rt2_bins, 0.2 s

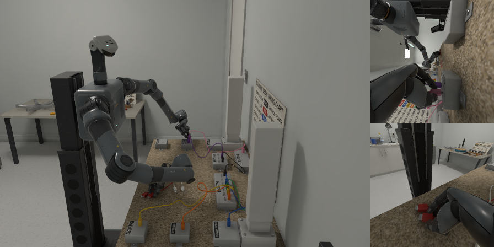R 304 -177 15, -38 -37 -85, -57 81 -10, 6, tips 15 29 124, 24 58 125, 6 44 66, -13 41 57. L 466 433 64, 59 -58 -56, 45 81 -36, 0, tips 15 -38 122, 25 -58 125, 6 -45 64, -14 -43 56. Base. Camera 497 -1399 808, -3 94 -34, 100 3 0

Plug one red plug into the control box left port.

0 128 128 128 128 128 128 255 128 128 128 128 128 128 128 128 127 128 128 128 129 128 126 128 128 128 255 128 128 128 128 128 128 128 128 128 128 128 128 128 128 128
